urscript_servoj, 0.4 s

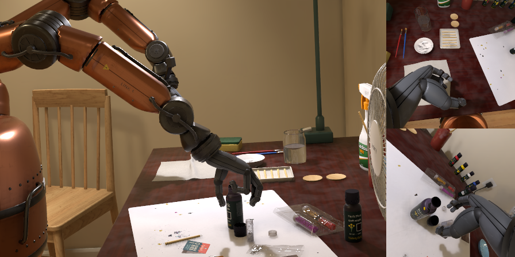R joints 10 67 -4 61 -26 12 6, 692 -250 76, 1 1 -100, 100 0 1, 48, tips 13 9 105, 20 70 105, 5 69 105, -8 34 56. L joints 33 47 28 95 -22 32 43, 522 166 152, -27 -73 -62, -72 -27 63, 33, tips 13 -8 105, 13 -71 106, 5 -37 62, -9 -33 56. Torso joints 125. Camera 722 -1500 503, -8 97 -21, 99 7 -8
servoj([0.1808, 1.1704, -0.0632, 1.0646, -0.4497, 0.2180, 0.1020]) # right
rq_move(104) # right
set_thumb([0.013, 0.009, 0.105]) # right
set_index([0.020, 0.070, 0.105]) # right
set_middle([0.005, 0.069, 0.105]) # right
set_ring([-0.008, 0.034, 0.056]) # right
servoj([0.5787, 0.8279, 0.4857, 1.6542, -0.3875, 0.5597, 0.7587]) # left
rq_move(151) # left
set_thumb([0.013, -0.008, 0.105]) # left
set_index([0.013, -0.071, 0.106]) # left
set_middle([0.005, -0.037, 0.062]) # left
set_ring([-0.009, -0.033, 0.056]) # left
set_torso([0.125])

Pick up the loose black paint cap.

servoj([0.1802, 1.1697, -0.0642, 1.0659, -0.4498, 0.2170, 0.1026]) # right
rq_move(102) # right
servoj([0.6116, 0.8645, 0.5596, 1.6777, -0.2013, 0.5933, 0.8715]) # left
set_thumb([0.013, -0.009, 0.104]) # left
set_middle([0.005, -0.036, 0.061]) # left
